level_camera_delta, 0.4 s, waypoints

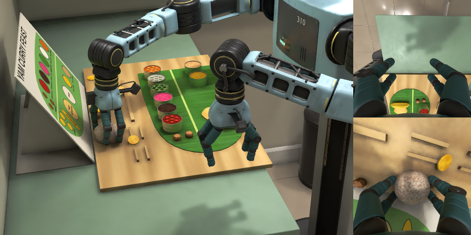R -210 815 1313, -8 100 -4, 45 0 -90, 61, tips 19 -38 131, 19 39 131, -19 39 131, -19 -39 131. L 88 714 1050, 0 100 -1, -98 0 -20, 69, tips 18 43 131, 19 -43 131, -19 -43 131, -19 42 131. Base. Camera 843, -2 51 86, 100 3 0

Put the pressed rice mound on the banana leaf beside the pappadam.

R508477505500500500483t500506500i500486498m500485498r500514498 L500500500501499501501t501500500i500500500m500499500r500501500 B501501500
